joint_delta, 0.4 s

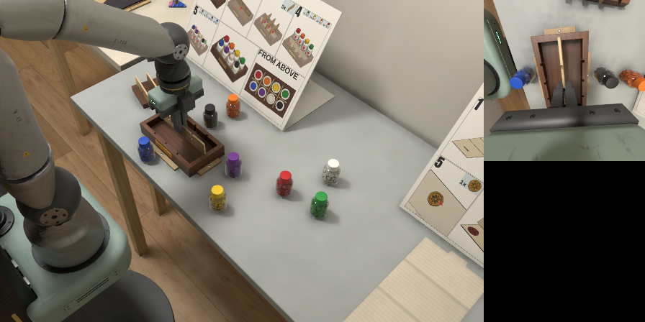R joints 18 -5 18 132 2 53 -92, 355 1 859, 0 -1 -100, 100 0 0, 3. Torso joints 335. Base. Camera -57 -635 1624, 44 47 -76, 73 -68 1

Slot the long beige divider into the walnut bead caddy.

R498517500518498467503497 B500500500
